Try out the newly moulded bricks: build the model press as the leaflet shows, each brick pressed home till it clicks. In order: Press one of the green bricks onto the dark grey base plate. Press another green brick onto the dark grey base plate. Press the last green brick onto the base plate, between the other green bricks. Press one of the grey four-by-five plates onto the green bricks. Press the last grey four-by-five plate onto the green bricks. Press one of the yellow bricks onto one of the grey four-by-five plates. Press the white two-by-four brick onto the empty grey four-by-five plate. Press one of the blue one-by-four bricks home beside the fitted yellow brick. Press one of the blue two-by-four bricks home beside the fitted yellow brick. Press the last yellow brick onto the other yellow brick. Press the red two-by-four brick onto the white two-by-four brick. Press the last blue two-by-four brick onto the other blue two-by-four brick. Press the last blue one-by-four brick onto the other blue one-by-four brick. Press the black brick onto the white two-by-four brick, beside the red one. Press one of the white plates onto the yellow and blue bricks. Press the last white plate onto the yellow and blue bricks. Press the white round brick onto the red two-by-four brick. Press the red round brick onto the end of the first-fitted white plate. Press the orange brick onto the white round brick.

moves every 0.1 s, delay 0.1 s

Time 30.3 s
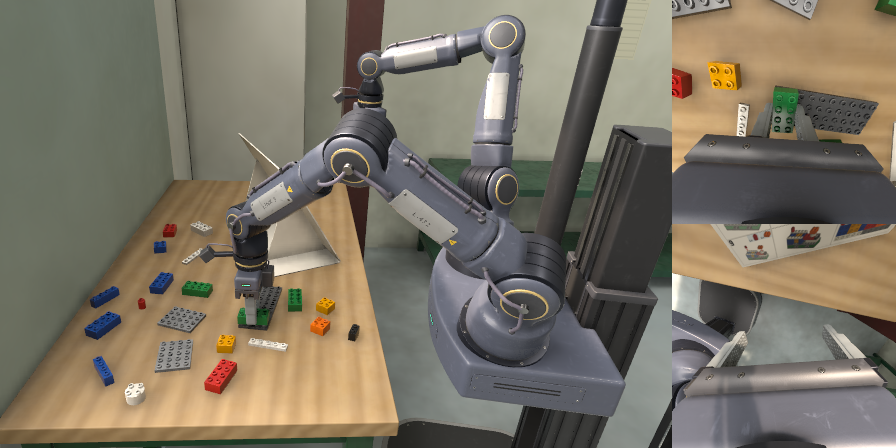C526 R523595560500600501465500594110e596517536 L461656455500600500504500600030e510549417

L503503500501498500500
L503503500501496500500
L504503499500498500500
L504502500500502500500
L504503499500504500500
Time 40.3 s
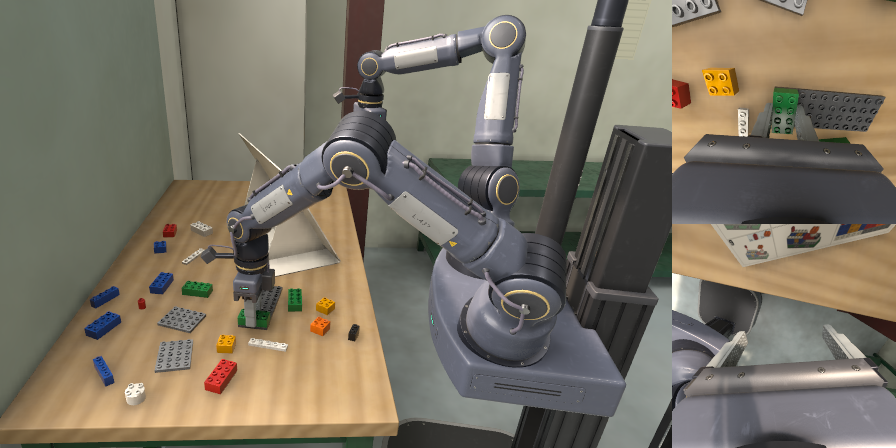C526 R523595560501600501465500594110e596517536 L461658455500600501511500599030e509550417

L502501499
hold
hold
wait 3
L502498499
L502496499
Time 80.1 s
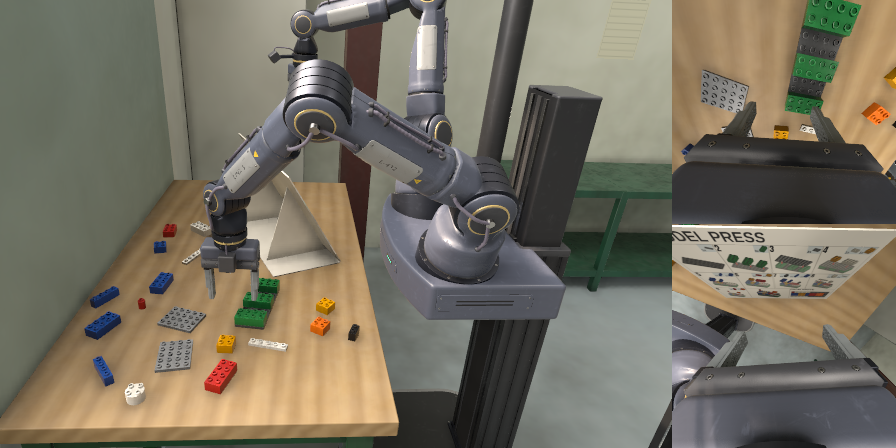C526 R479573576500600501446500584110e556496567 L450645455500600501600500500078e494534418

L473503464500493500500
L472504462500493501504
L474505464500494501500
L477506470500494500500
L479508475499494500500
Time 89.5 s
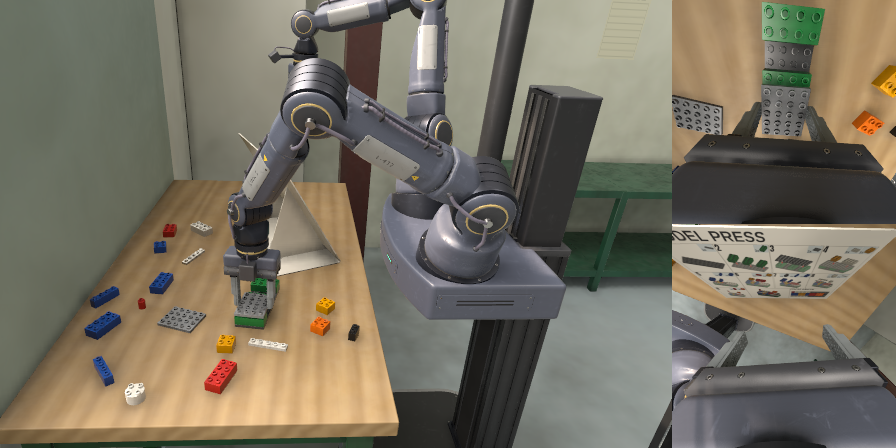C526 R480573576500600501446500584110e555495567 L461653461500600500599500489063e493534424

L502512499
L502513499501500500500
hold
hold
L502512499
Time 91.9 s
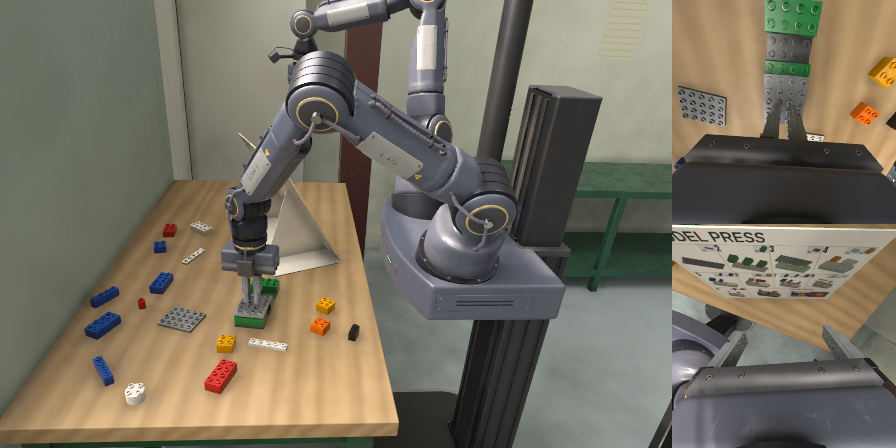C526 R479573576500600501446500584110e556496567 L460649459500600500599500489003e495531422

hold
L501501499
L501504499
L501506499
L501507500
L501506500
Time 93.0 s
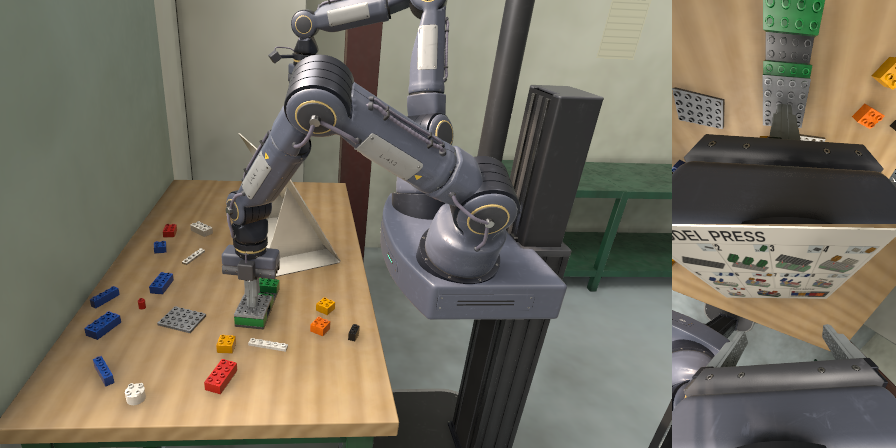C526 R480573575500600501446500584110e555495566 L460652459500600500599500489000e494533423

hold
L501516500
L501517500
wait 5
L500499500
L500496500
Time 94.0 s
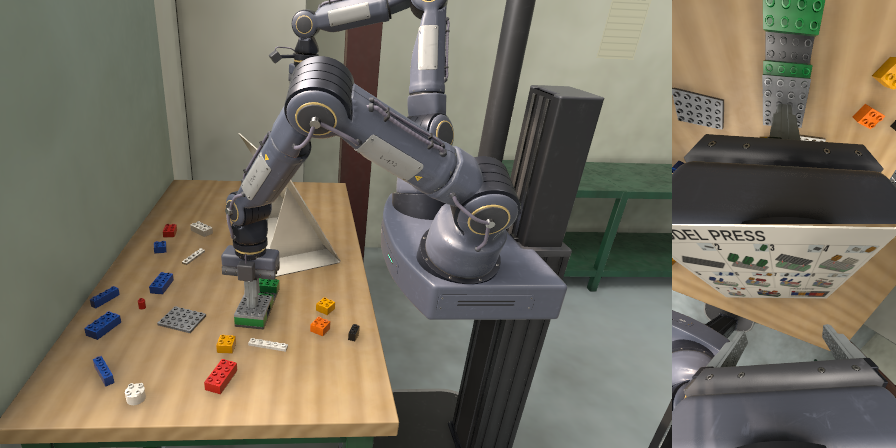C526 R480573576500600501446500584110e555495566 L460652459500600500599500489000e494533422

L501492500
L503488500
L502489500
hold
hold
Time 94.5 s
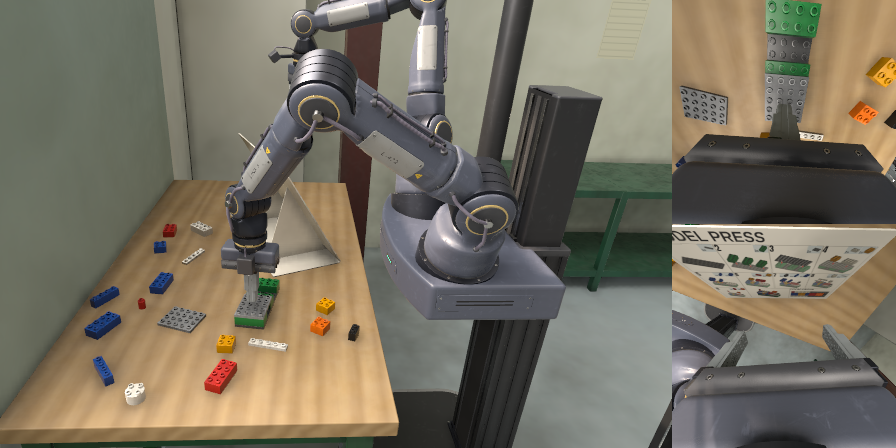C526 R480573576500600501446500584110e556496567 L460648459500600500599500489000e495530422

hold
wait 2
L498499499500497500514
L494498498500493500516
L489498498500488500500
L487498498500485500518
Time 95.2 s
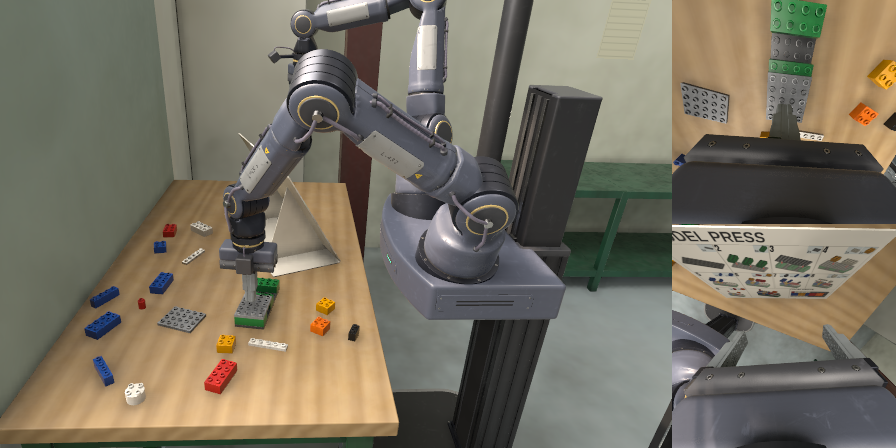C526 R479573576500600501446500584110e556496567 L459648459500600500600500494005e495531422

L485498499500484500500
L484497498500483500508
L484497498500483500500
L485498498500484501508
L485499499500484501500
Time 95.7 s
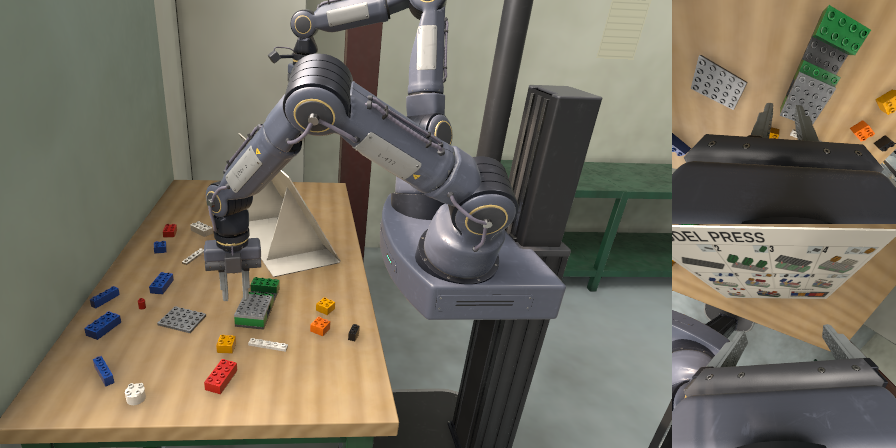C526 R479573576500600501446500584110e556496567 L451646458500600500598500522031e494532424

L485499498500484500508
L485498498500484500500
L486499498500484500507
L485499498500484500500
L484500498500484500508
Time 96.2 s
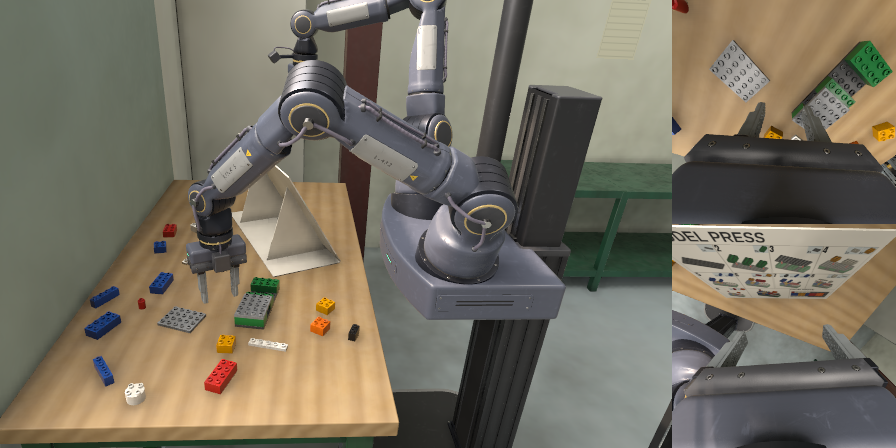C526 R479573576500600501446500584110e556496567 L443646457500600500587500549054e492535426

L485501499500484501500
L485502500500483501507
L485503499500484500500
L484505499500484500508
L483506499500484501500
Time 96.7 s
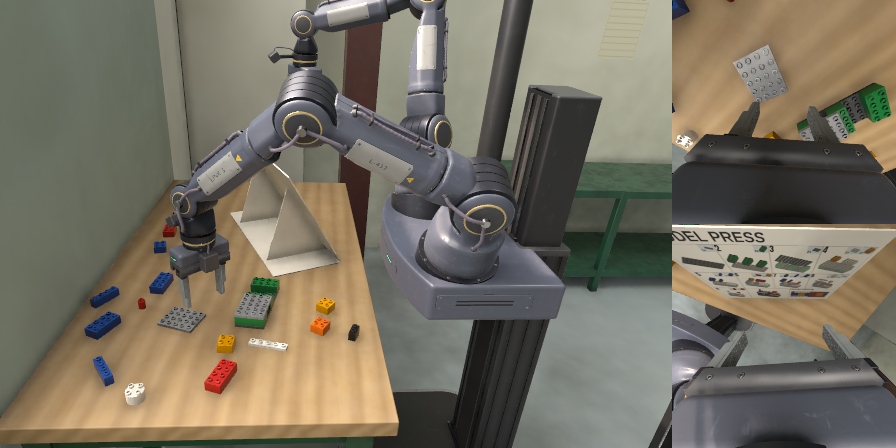C526 R479573576500600501446500584110e556496567 L433647457500600500567500574075e488541430

L484507499500484500503
L485508499500484500500
L485508499500484500500
L487507498500485501500
L489506498500487501500
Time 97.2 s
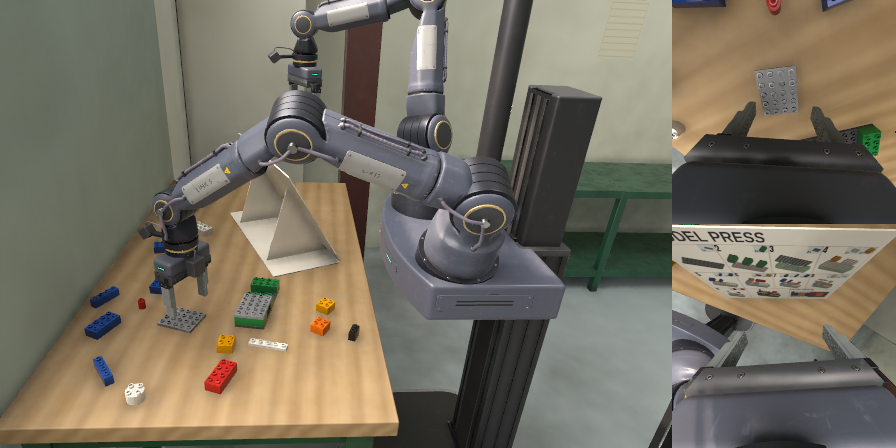C526 R479573576500600501446500584110e556496567 L425651457500600500545500589080e485548434

L491505498500489501500
L494503500500492500500
hold
L500500500
hold
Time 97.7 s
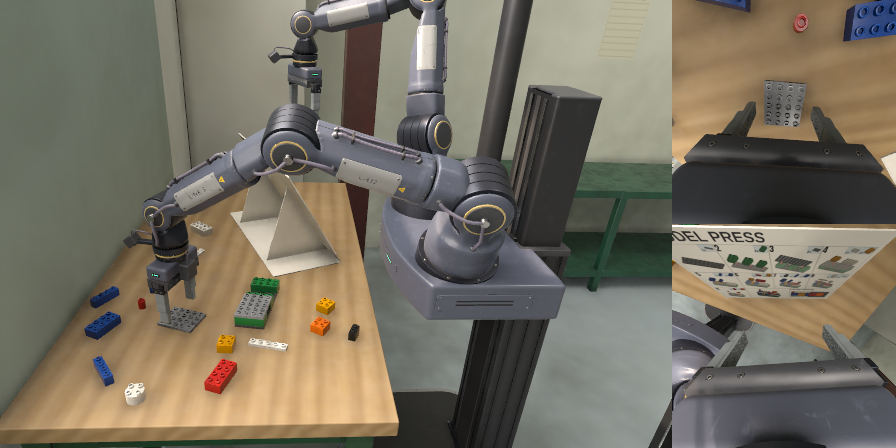C526 R479573576500600501446500584110e556496567 L421654456500600500529500596080e484553436

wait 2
L500506499
L500512499
L500515499501500500500
L501512500
L501506501
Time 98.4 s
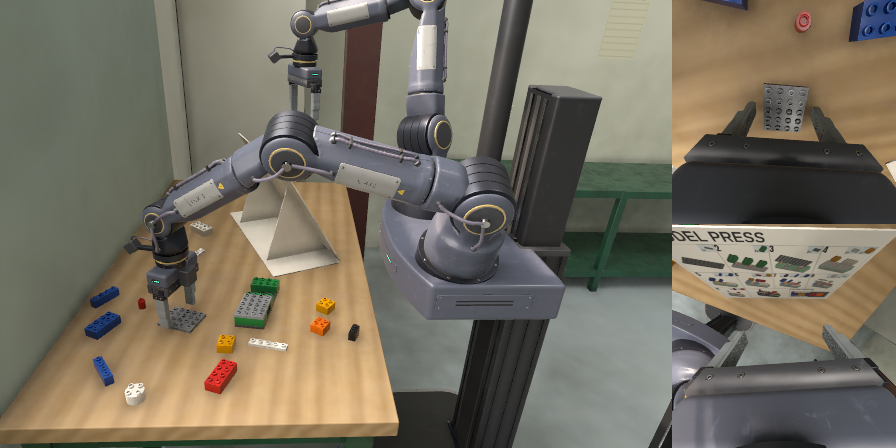C526 R479573576500600501446500584110e556496567 L420659456500600501529499596080e483557436

L501502500
hold
hold
L502500500
L502502500500500501460
L502501499500500501460
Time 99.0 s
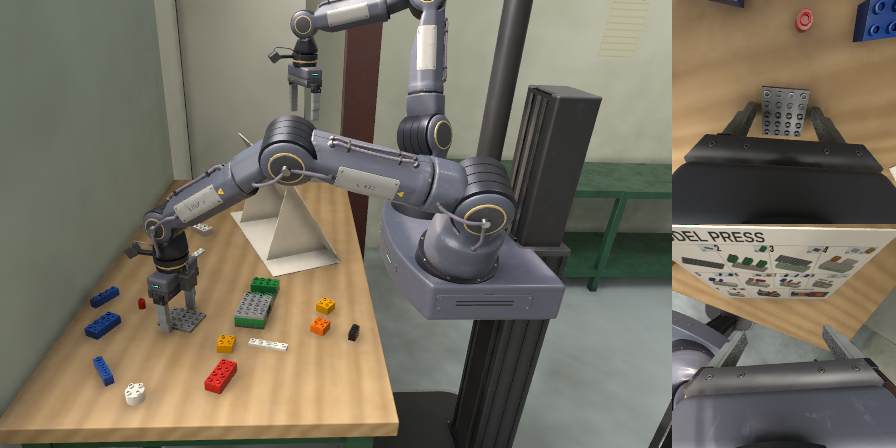C526 R479573576500600501446500584110e556496567 L421660456500600501529499596080e483557436

L501500499500500500460
hold
L501500500500500500460
L501499500500500500490
L501499500500500500490
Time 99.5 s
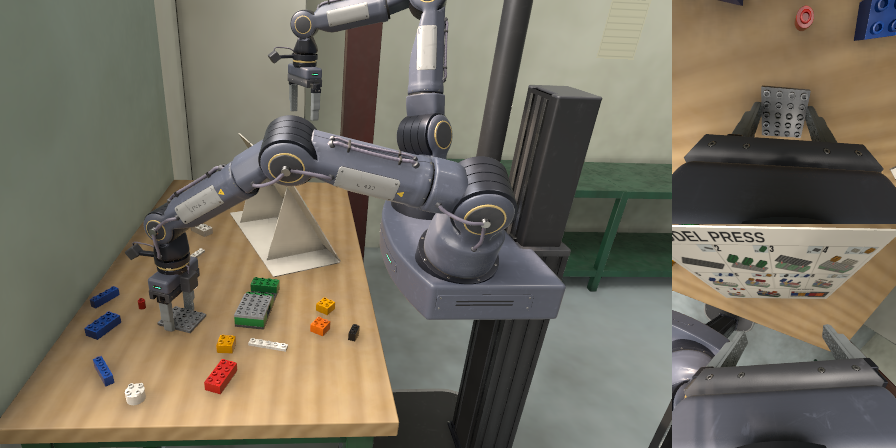C526 R479573576500600501446500584110e556496567 L421660456500600501529500596063e483557436

L501499499500500500490
L501499499
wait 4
L501489499
L501479499
L501477500500504500500
L503481501500509500500
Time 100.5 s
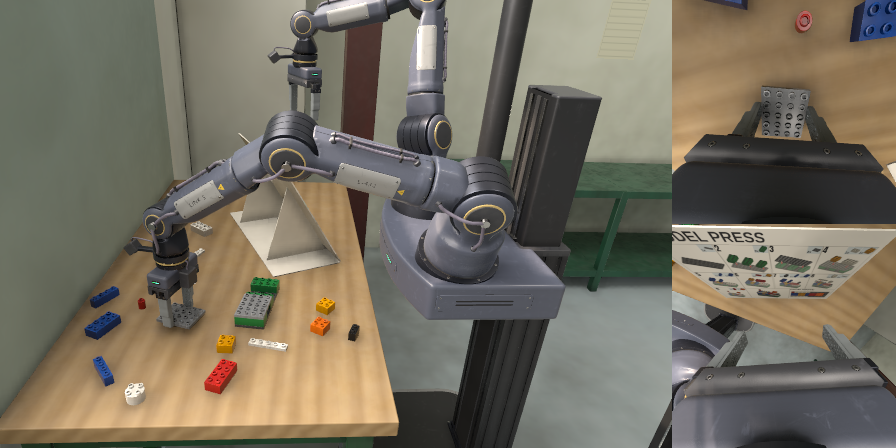C526 R479573576500600501446500584110e556496567 L421655456500600500530500596063e484553436

L506485502500513500500
L509487505500515500500
L513491507500515500500
L515493508500515500500
L517494509500516500500
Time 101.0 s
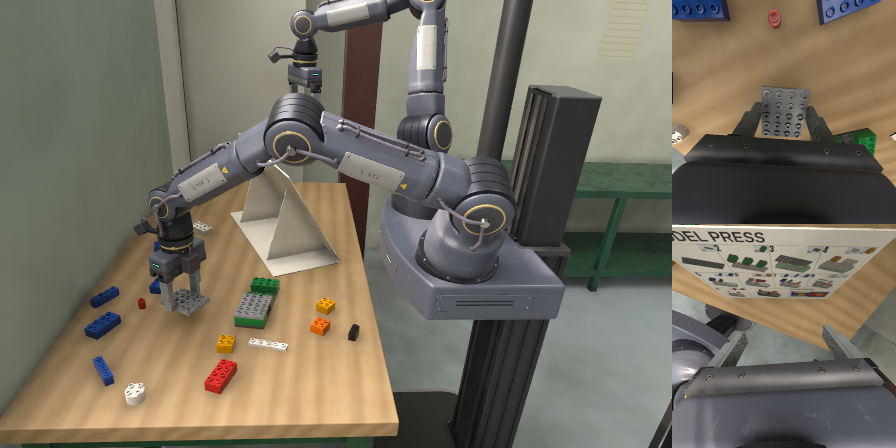C526 R479573576500600501446500584110e556496567 L424649458500600500550500587063e485547435

L519493511500516500500
L520494512500516500500
L521495512500516499500
L520497511500516500500
L521498512501516500500
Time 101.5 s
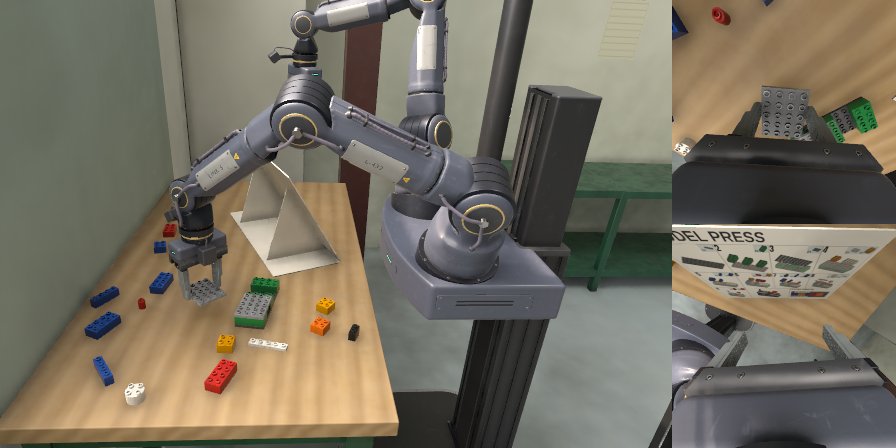C526 R479573576500600501446500584110e556496567 L433647464500600500573500569063e488540434

L521498512501515500500
L520498511500515500500
L520499510500516500500e503495498
L520499510500516500500e502496498
L520501509500516500500
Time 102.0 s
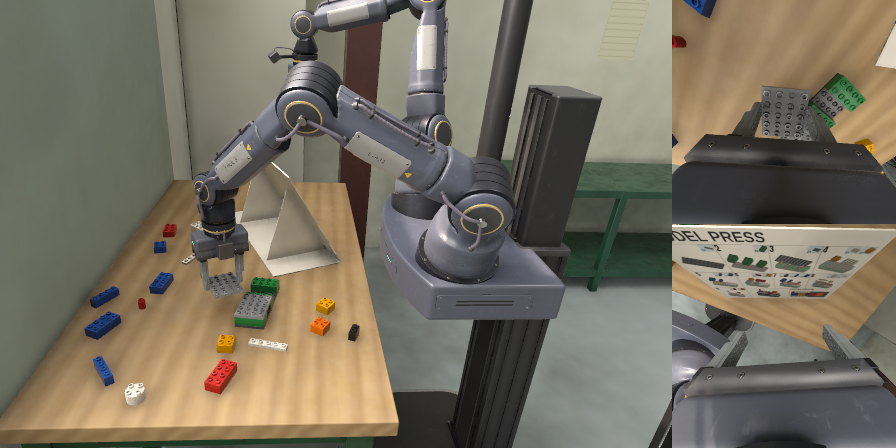C526 R479574576500600501446500584110e556496567 L444646471500600501590500543063e491535434

L518501511500516500500
L518501511500516500500
L519501511500516500500
L521503512500516500500
L521504512500516500500
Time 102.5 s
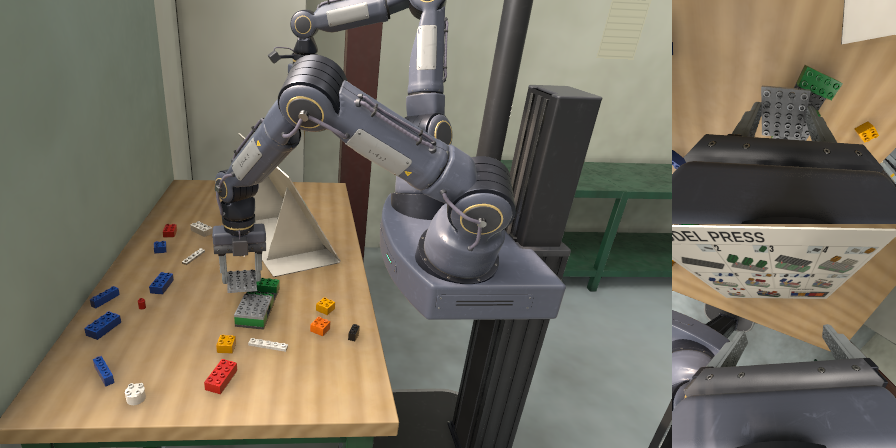C526 R479573576500600501446500584110e556495567 L453647476500600500598500518063e492533435

L519504510500514500500
L516504509500513500500
L513503508500510500500
L511502506500507500500
L507501503500504500500
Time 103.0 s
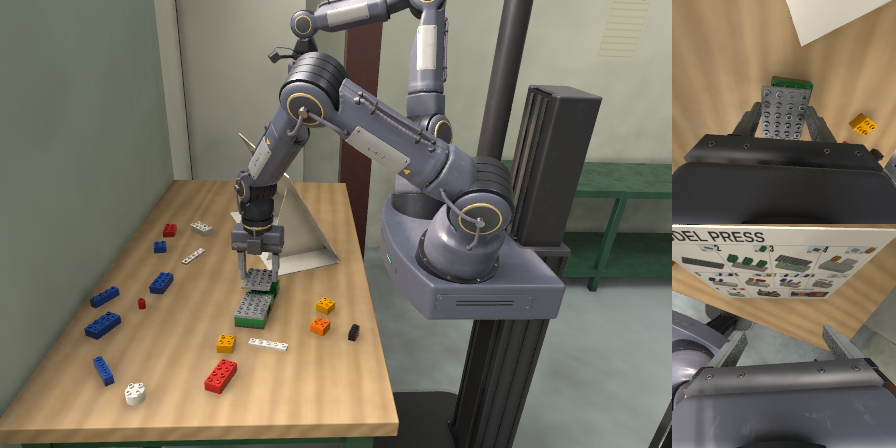C526 R479573576500600501446500584110e556495567 L462649482500600500600500492063e492533439

hold
hold
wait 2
L500503499
L500507498
L500507497
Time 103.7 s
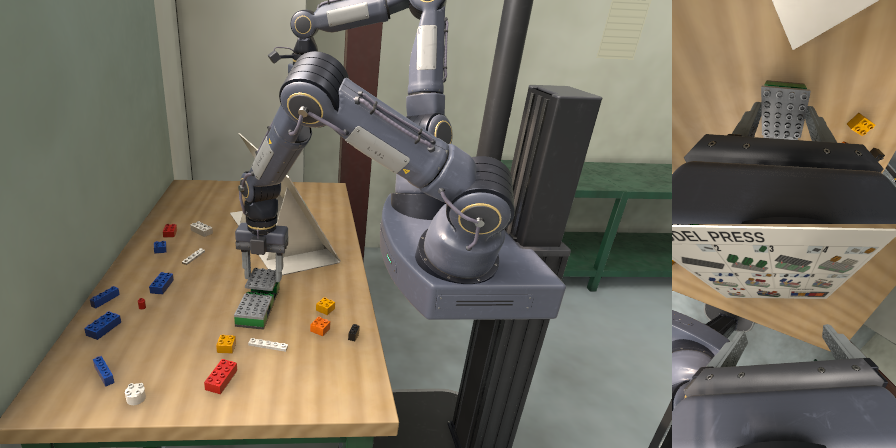C526 R479573576500600501446500584110e556495567 L463651483500600500599500490063e491534439

L501504498
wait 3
L501500499
hold
hold
L501500499
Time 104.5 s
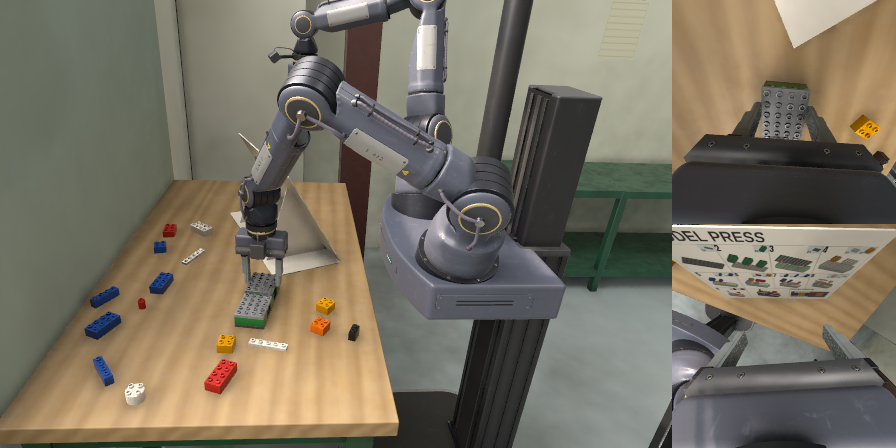C526 R479573576500600501446500584110e556495567 L463652482500600500599500490063e491535440

L501501499
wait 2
L501500499
hold
L501501499
hold
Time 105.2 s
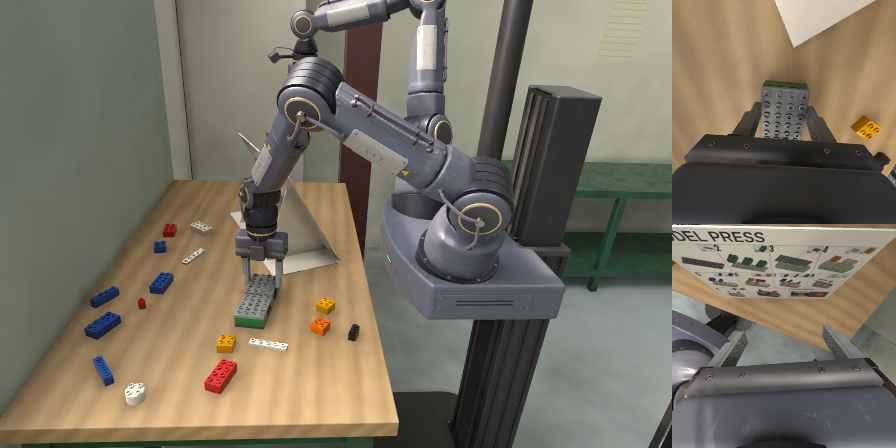C526 R479573576500600501446500584110e556495567 L463653482500600500599500490063e491535440

L501501499
hold
L501500498
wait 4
L501502499
L501505499
L501508499
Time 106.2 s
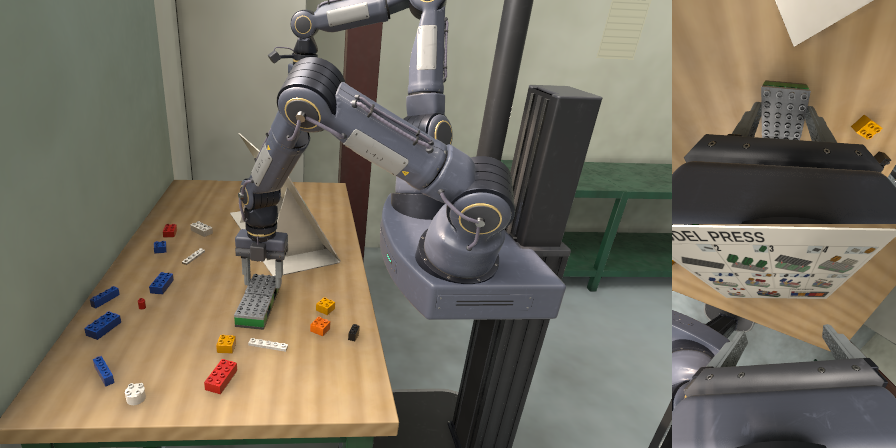C526 R480573576500600501446500584110e555495567 L463653482500600500599500490063e491535439

L501510499
L501513499
L501514499
L501515499
L501514499
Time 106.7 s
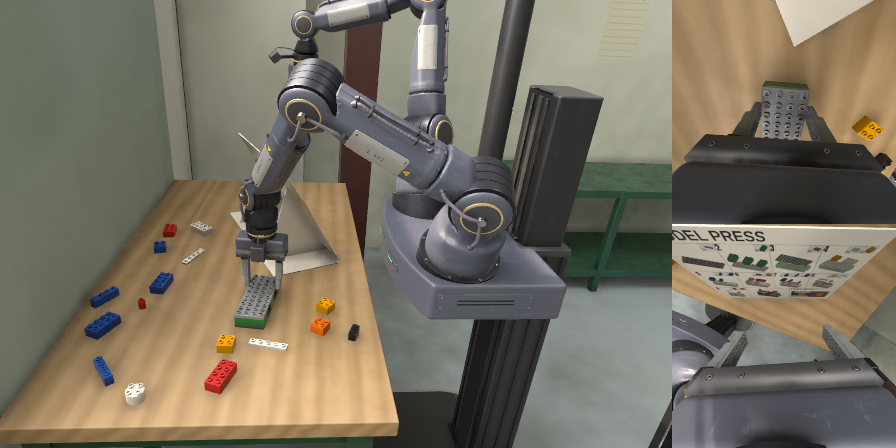C526 R480574576500600501446500584110e555495566 L463654482500600500599500490063e490536440

L501514499
L501515499
L501516499
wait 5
L501499499
L501499498500500500514
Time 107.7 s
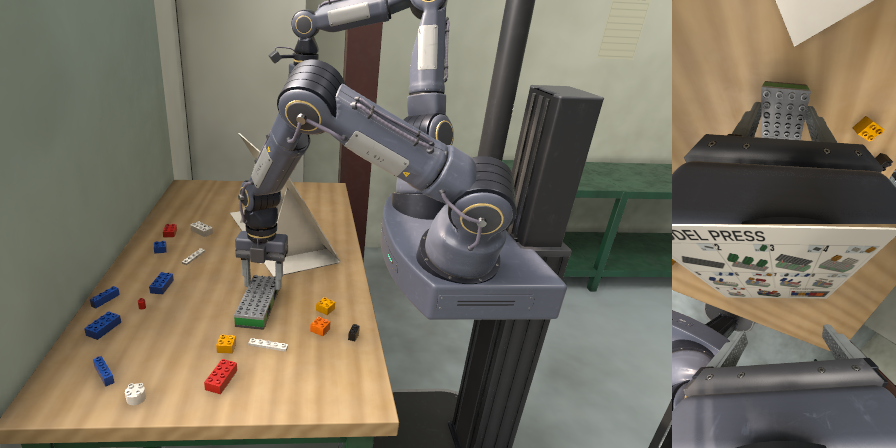C526 R480574576500600501446500584110e555496567 L463654482500600500599500490063e490536440

L501499499500500500511
hold
hold
L501498499
L501494500
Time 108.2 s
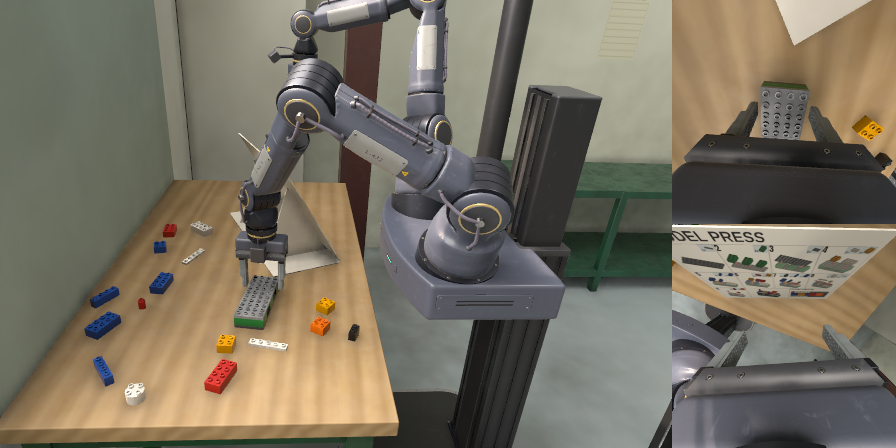C526 R479573576500600501446500584110e556496567 L463654481500600500599500490074e490536440

L502490500
L502484500
L502482499
L501488499
hold
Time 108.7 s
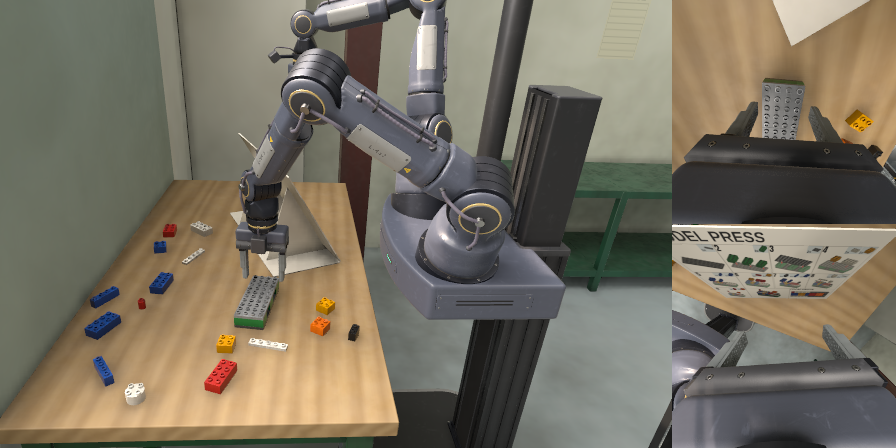C526 R480573576500600501446500584110e556495567 L463648482500600500599500490074e493532438

hold
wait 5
L511498496501504500495
L524495492501509500490
L537493487500514501500
L544494485500517501485
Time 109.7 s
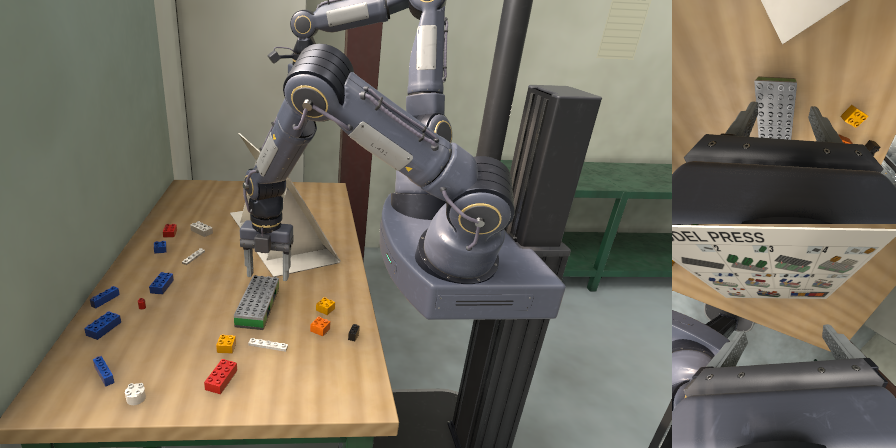C526 R479573576500600501446500584110e556495567 L468647480501600501599500484074e494529436

L546499484500518500500
L546503483500517499491
L543508485500515499500
L539510487500513500500
L533511490500510500500
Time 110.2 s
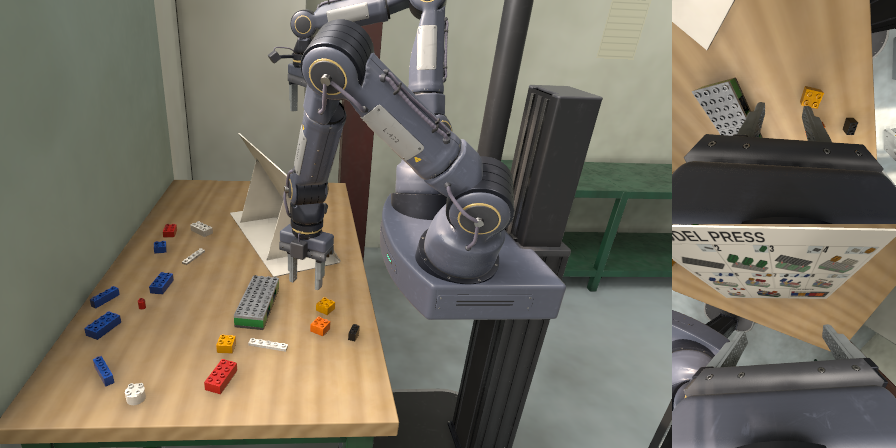C526 R479573576500600501446500584110e555495567 L492648472500600501589500453053e501520437

L524508493500507500500
L513504497
hold
L501500499
hold
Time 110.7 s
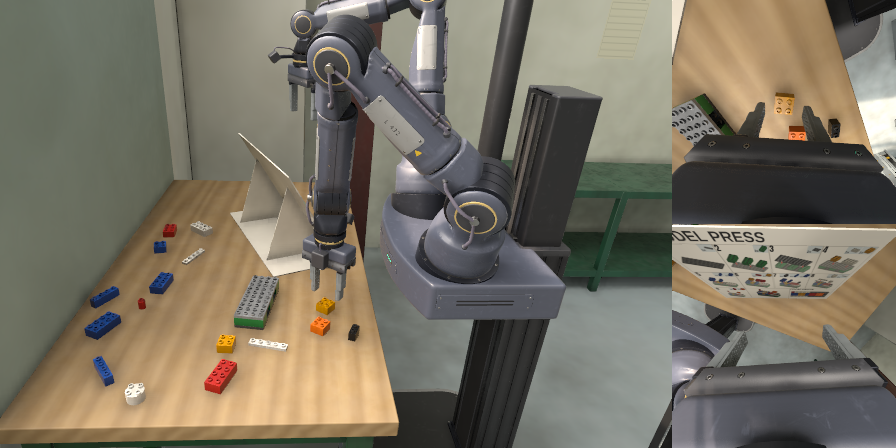C526 R479573576500600501446500584110e555495567 L501650470500600501584500446053e502519441

L501501499
L500507499500501500500
L499513499
L499515499499500500500
L499513498
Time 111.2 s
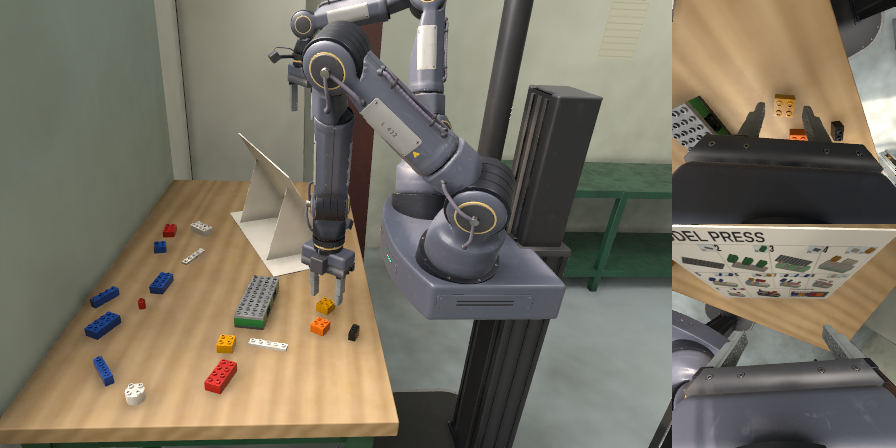C526 R479573576500600501446500584110e555495567 L500655470500600500584500446053e500522445

L500511498
L500508498
L500504499
hold
hold
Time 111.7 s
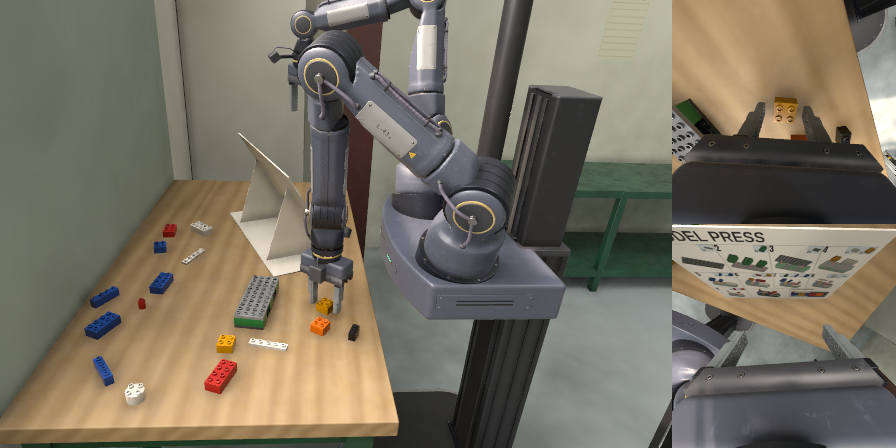C526 R479573576500600501446500584110e555495567 L500659469500600500584499446053e498525449

L501500499500500500460
L501500500500500500460
L501500500500500500460
L501499499500500501460
L501499499500500501469
hold
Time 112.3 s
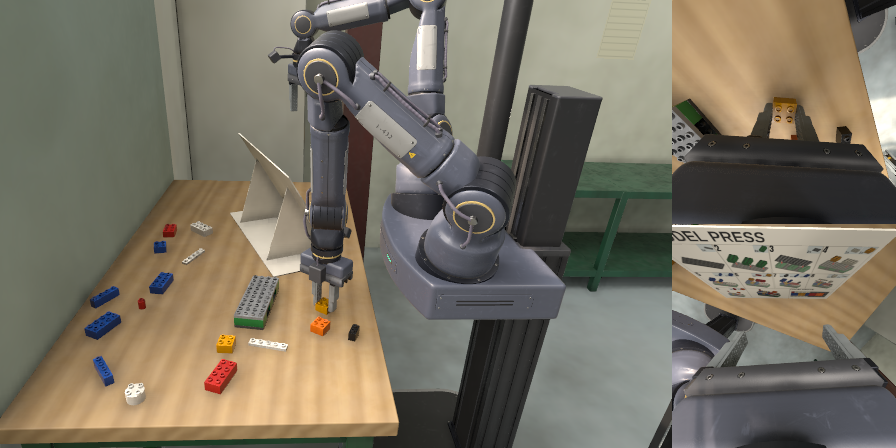C526 R479573576500600501446500584110e555495567 L500659469500600499584500446030e498525449

hold
hold
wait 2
L501490499
L499480499
L495474499500496500500
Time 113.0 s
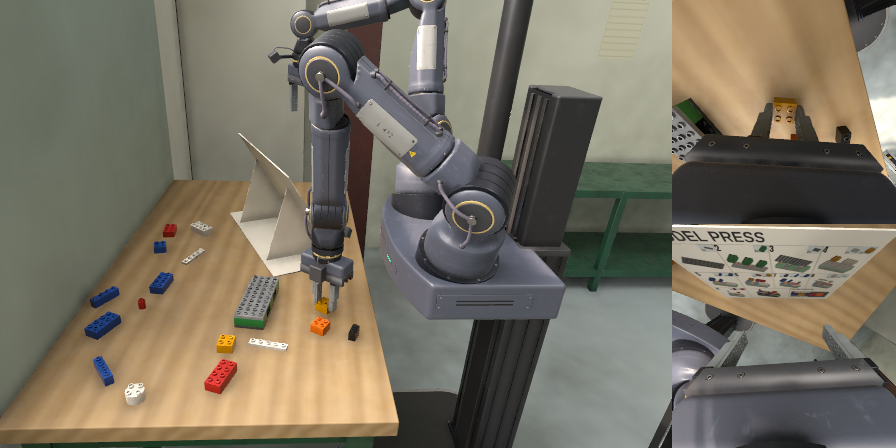C526 R479574576500600501446500584110e555495567 L500658469500600499584500446030e499524449

L489476498500492499500
L476480495500489499500
L464485492500487500500
L458491491500486500500
L457495491500486500500
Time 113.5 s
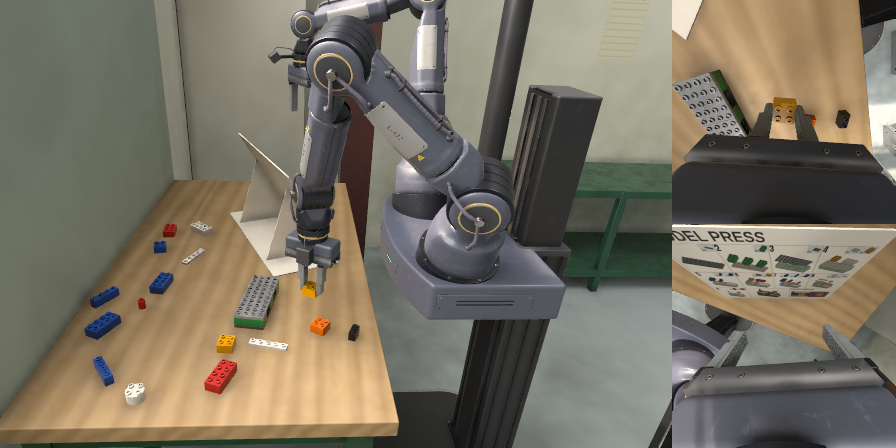C526 R479573576500600501446500584110e555495567 L490646467500600499591499459030e502520432

L459498491500487500500
L463501491500488501500
L465504492500489501500
L470505494500490501500
L476505496500492500500
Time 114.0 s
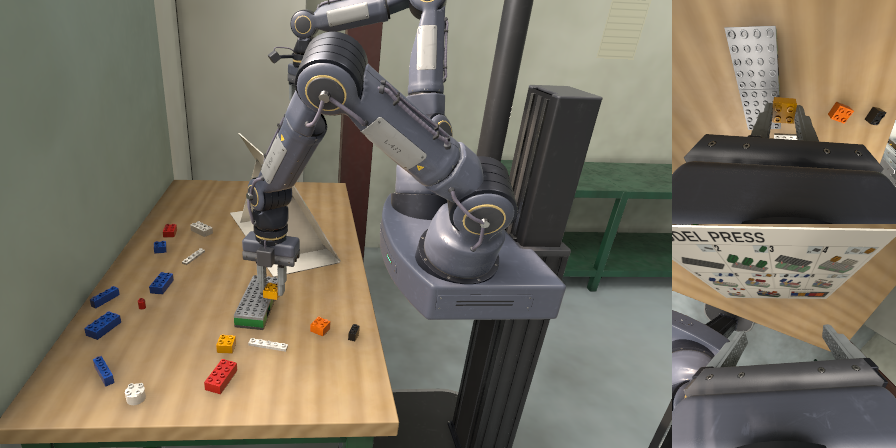C526 R479573576500600501446500584110e556495567 L469646463501600500598499480030e498526425

L483505497500494500500
L491503498
hold
L500499499500500501500
hold
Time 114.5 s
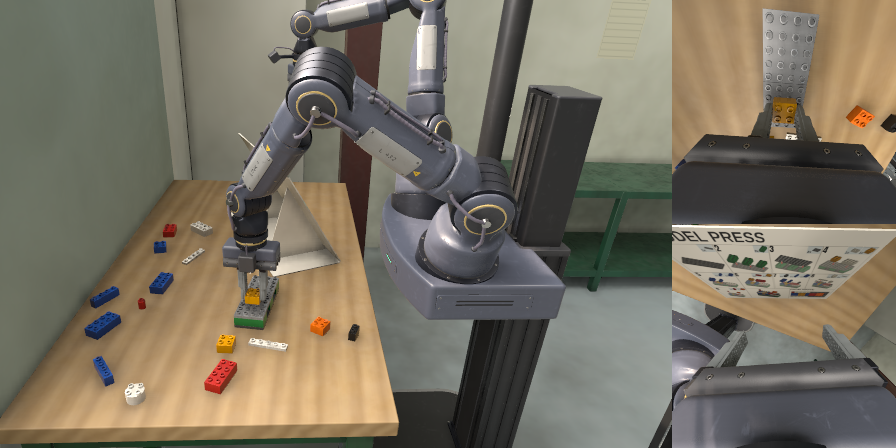C526 R479573576500600501446500584110e556495567 L461648461501600500599499489030e495530425

hold
L501500501
L501501503
L501502502
L501502500
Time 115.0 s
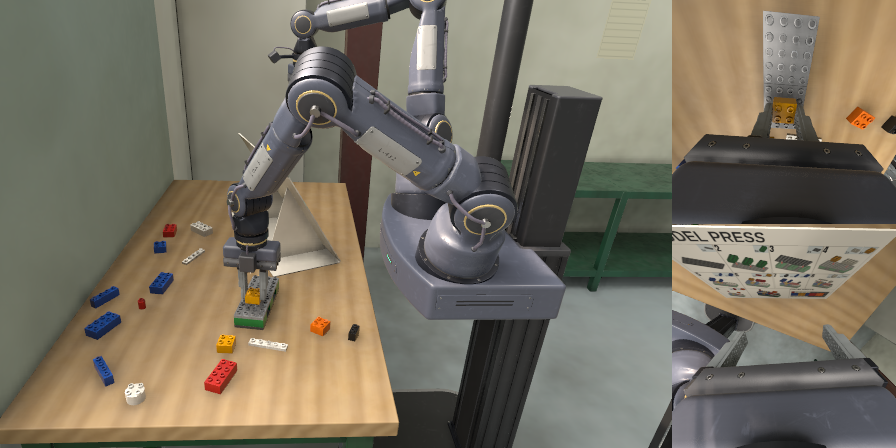C526 R479573576500600501446500584110e556495567 L461649462500600499599499489030e495530426

hold
L501500499
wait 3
L500500500
L500501499
hold
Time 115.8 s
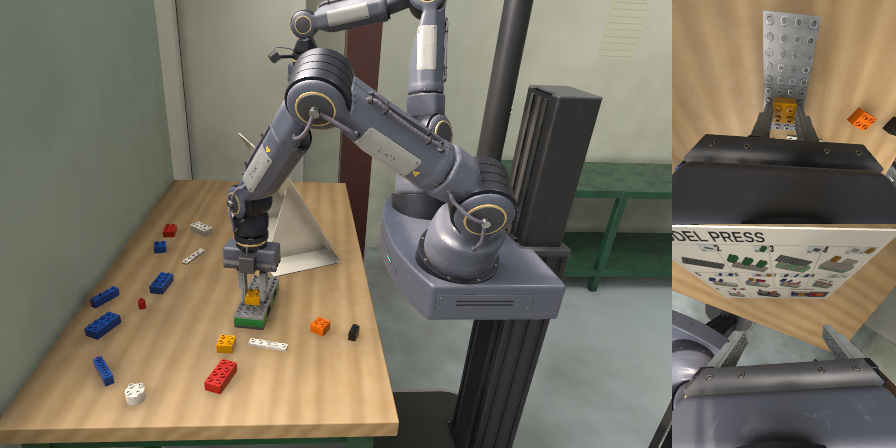C526 R479573576500600501446500584110e556495567 L461649462500600499599500489030e495530426

hold
L501500500
L501501500
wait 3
L501501499
hold
hold
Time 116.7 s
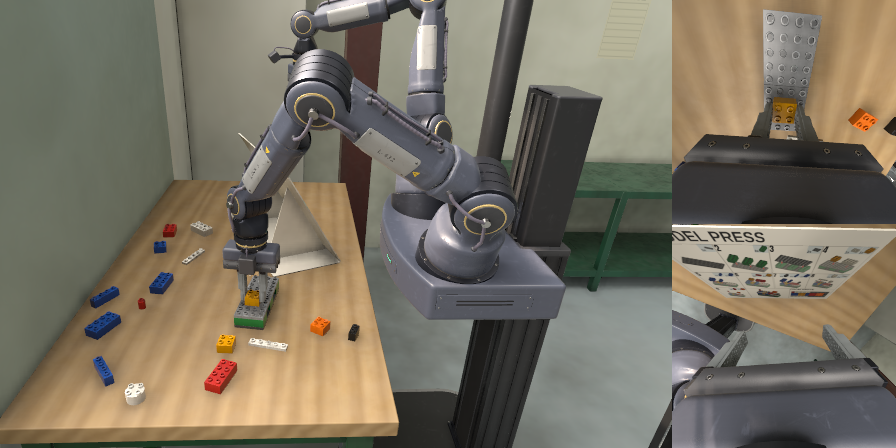C526 R479573576500600501446500584110e556495567 L461650462500600499599499489030e494531426

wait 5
L501501499
L501504499
L501506499
L501507499
L501507499
L501507499
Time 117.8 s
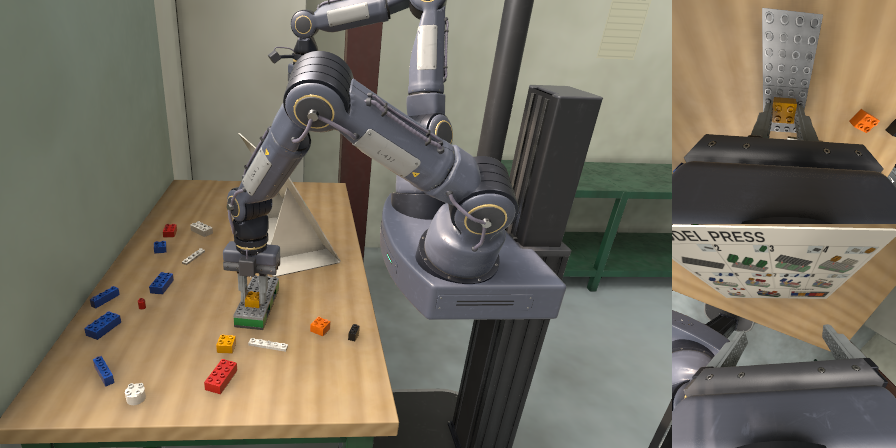C526 R480573576500600501446500584110e555495567 L461651462500600500599500489030e494532426

hold
L501508499
hold
L501509499
hold
hold
L501508499
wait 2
L500499500
L500499500500500500515
L500499500500500500514
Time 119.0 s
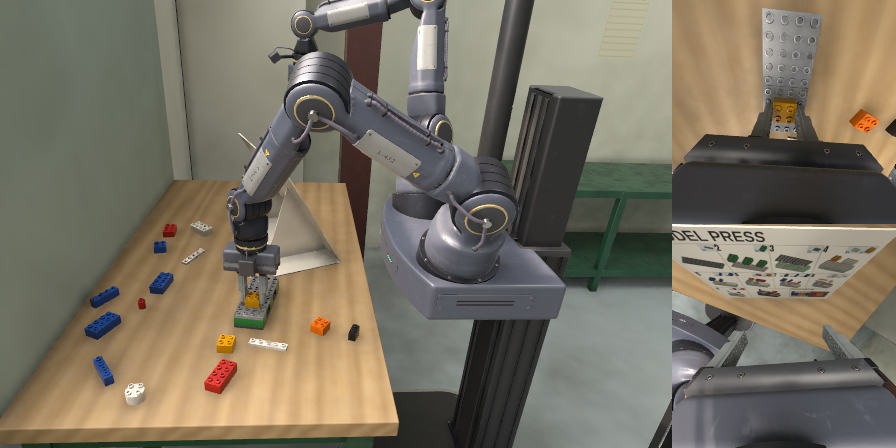C526 R480574576500600501446500584110e555495567 L461651462501600500599499489030e494532426

hold
hold
hold
hold
L501498500
L502492500
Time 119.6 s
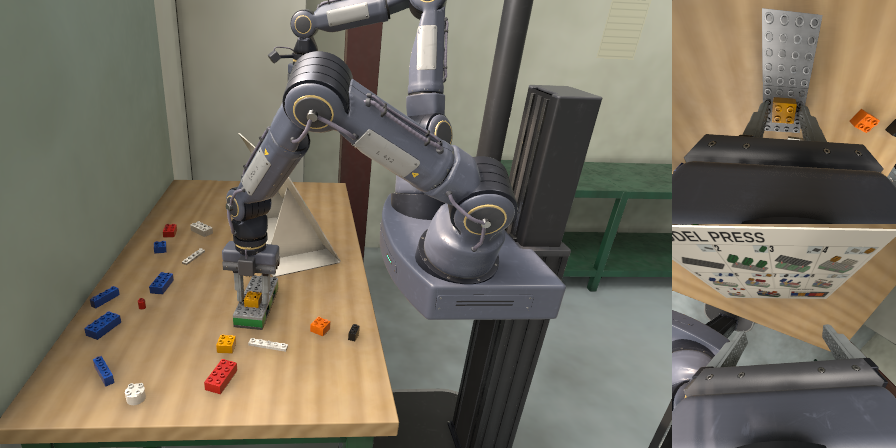C526 R479573576500600501446500584110e556496567 L460651462501600500599499489044e494532426

L502485500
L501476499
L500468498
L501467499
L501472500
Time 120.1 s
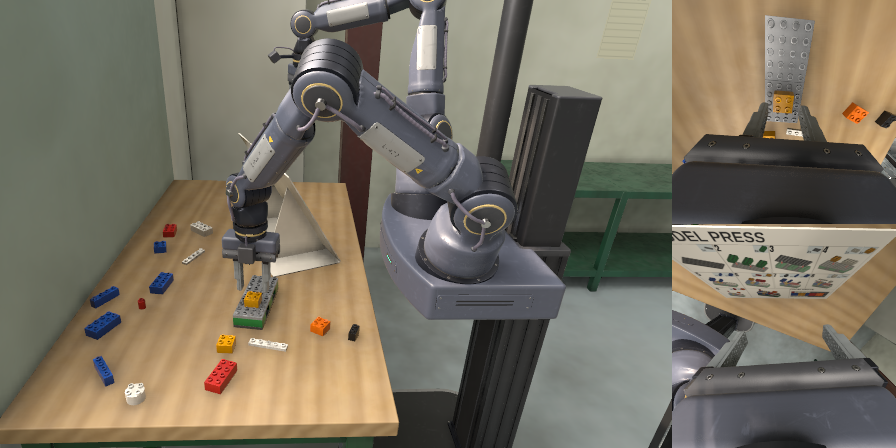C526 R479573576500600501446500584110e556495567 L460640462500600500599500489044e500524423

L501484501
L500494500
hold
hold
B501499500
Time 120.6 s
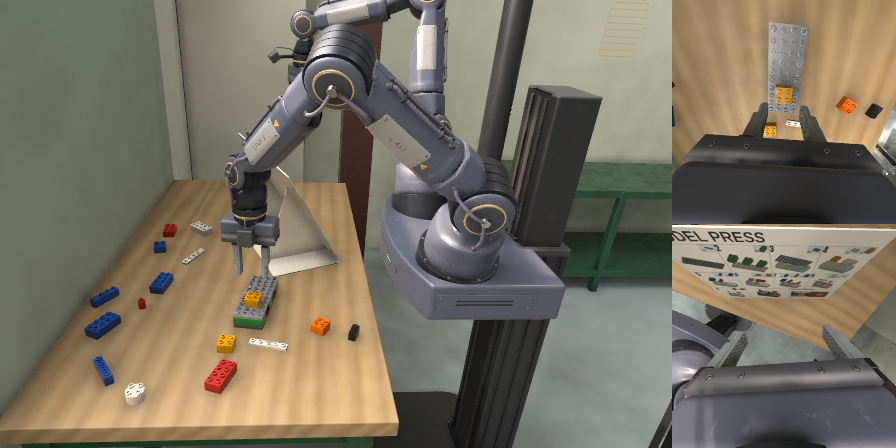C526 R479573576500600501446500584110e555495567 L460634462501600500599499489044e501522423

B508495500
B521488499
B534480499
B542474498
B545473498
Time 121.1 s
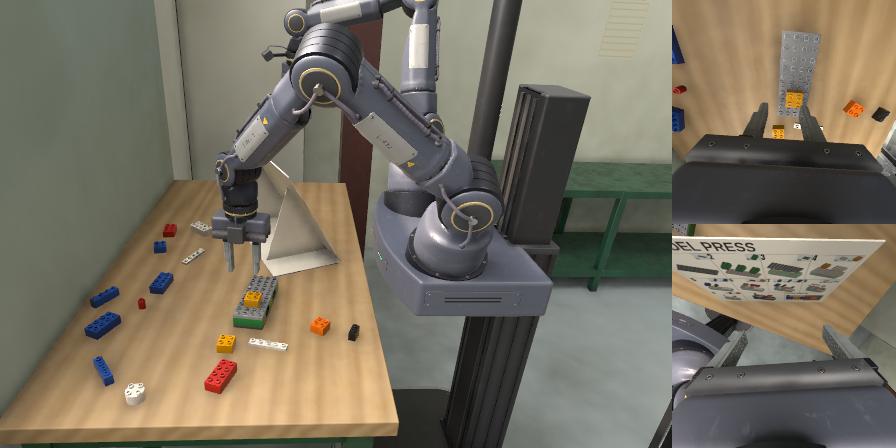C526 R472573579500600501447499585110e548495571 L453634466500600500599500489044e493522427

B541475498
B529482499
B515490500
hold
hold
